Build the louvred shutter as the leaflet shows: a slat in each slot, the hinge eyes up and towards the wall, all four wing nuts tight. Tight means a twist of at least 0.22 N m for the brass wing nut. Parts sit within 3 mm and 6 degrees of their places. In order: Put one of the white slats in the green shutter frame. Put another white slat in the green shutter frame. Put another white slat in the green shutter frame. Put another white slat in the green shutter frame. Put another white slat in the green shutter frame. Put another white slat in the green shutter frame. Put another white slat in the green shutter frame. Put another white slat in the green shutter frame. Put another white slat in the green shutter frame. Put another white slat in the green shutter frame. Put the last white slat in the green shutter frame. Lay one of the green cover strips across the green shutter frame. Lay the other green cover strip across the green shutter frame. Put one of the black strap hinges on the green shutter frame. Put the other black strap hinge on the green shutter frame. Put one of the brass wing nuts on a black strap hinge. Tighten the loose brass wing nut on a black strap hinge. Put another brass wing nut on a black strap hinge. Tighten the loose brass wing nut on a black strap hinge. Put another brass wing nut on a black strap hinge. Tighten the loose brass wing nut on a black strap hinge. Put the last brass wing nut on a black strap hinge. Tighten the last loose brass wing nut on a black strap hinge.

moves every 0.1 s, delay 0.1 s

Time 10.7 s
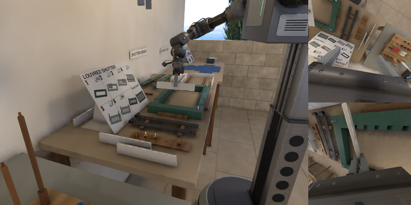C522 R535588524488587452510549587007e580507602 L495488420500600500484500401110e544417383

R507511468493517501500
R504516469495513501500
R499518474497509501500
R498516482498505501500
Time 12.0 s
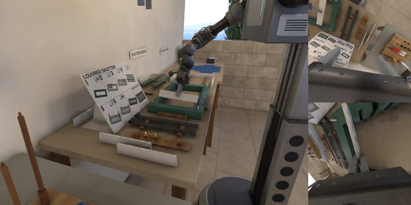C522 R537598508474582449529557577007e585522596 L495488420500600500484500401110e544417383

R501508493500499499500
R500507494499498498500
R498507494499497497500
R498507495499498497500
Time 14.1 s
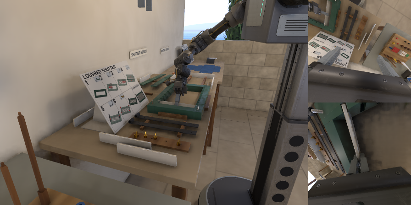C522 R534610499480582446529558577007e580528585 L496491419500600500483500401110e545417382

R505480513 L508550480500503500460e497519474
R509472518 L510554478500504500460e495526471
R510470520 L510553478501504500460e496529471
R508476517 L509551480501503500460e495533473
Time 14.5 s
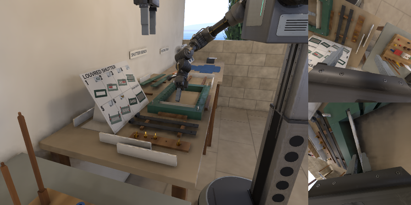C522 R536601505480582446529557577015e581524591 L499512411500600500479500402088e544424373

R505485511 L508550480500503500460e494537475
R502493505 L507551480500503500460e495537476
R500498501 L507552478500503500461e496541476
L507553479500503500500
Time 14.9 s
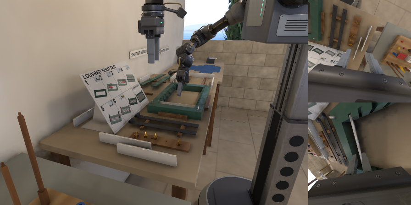C522 R538596509480582446529558577015e583520597 L502532403500600500475500403044e542438362

L506554479500504501500e499542481
L508555480500504501500e501543482
L510557480500503500500e502539485
L510555480500503500500e504538486
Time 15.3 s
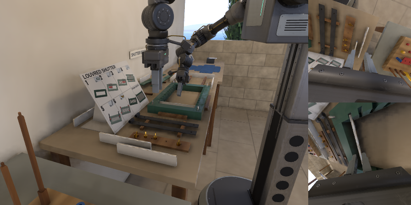C522 R538596509480582446529558577015e583520597 L505555394500600500470500405027e541455355

L509552480500503500500e506540485
L508547482500503501500e505532489
L506538485500502501500e503523494
L505526490e503517496
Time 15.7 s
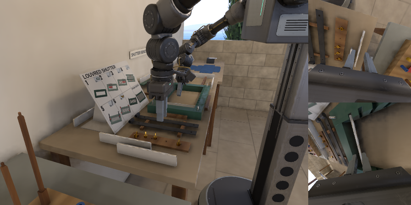C522 R538596509480582446529557577015e583520597 L509575387500600500466500406027e543470350

L503515495500501500500e504512496
L501505498e503506497
Le502503498
hold
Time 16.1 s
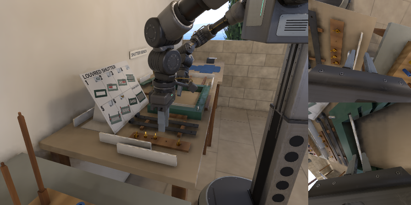C522 R538596509480582446529558577015e583520597 L510581384500600500465500406027e544475349

hold
hold
L511500497
L523500492
L536500486
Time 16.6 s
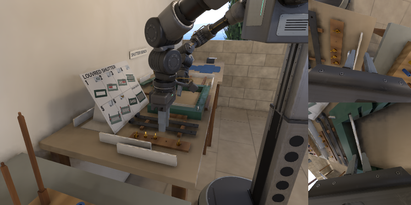C522 R538596509480582446529558577015e583520597 L511581384500600500465500406027e545476348

L542500483e526498472
L539500485
L530500489
L519500493e516505486
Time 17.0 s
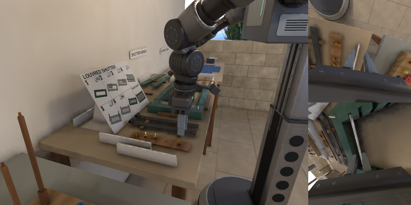C522 R538596508480582446529558577015e583520597 L526581378500600500465500406027e554475338

L512500496e513507489
L505500498e507504494
Le501500499
hold
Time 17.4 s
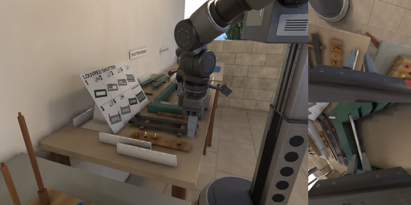C522 R538596509480582446529558577015e583520597 L532581376500600500465500406027e559477334

hold
hold
hold
hold
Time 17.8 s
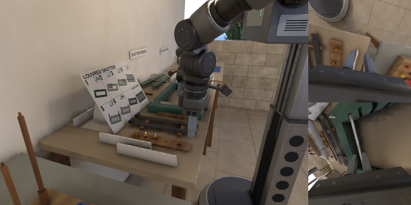C522 R538596509480582446529558577015e583520597 L532581376500600500465500406027e559477334

L492508503
L482517506
L472527509500501500500
L466532511
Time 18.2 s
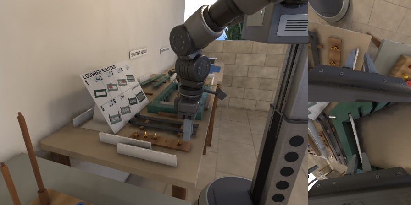C522 R538596509480582446529557577015e583520597 L527585378500600500465500406027e556479336

L467537512
L473539511
L484540508e485525525
L493536503e492523518
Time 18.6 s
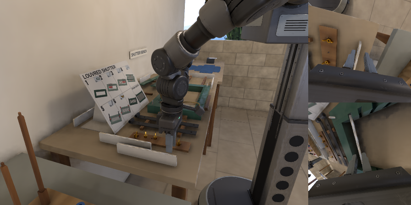C522 R538596509480582446529557577015e583520597 L515601382501600500464500407027e546488348

L499528501e497518511
L501519501e499512506
L501510501e499504503
Le500502501
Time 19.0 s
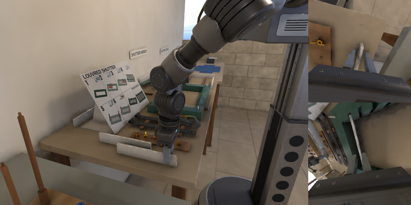C522 R538596509480582446529558577015e583520597 L514611383500600500464500407027e544495353

hold
L501499500500500500473
hold
hold
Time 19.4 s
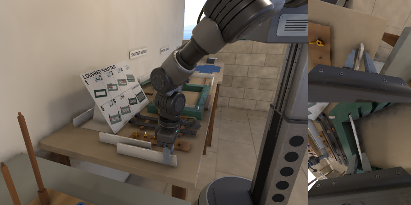C522 R538596509480582446529558577015e583520597 L514611383500600500464500407027e544496354

hold
L500500500
hold
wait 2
R503496512504500499500 L500487500
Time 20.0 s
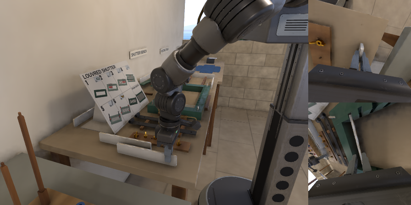C522 R538596509480582446529558577015e583520597 L514611383500600500464500407007e544496354

R506492525508500497500 L502474501501502500500
R509488538513500495500 L508465504502507499500
R511486545516499494500 L517465506503513497500
R511484551518499493500 L520471506504516496500
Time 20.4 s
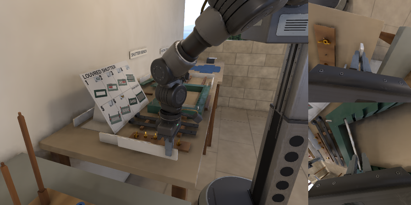C522 R540593517483587454531549582015e583515600 L516603383500600501461501408006e545491350

R511483553518499493500 L521479505504518496500e506483489
R512482555518499493500 L521485504504519495500e505488492
R513481555518499493500 L521487504505519495500e504489493
R512481552517500493500e491465506 L522488504504519495500
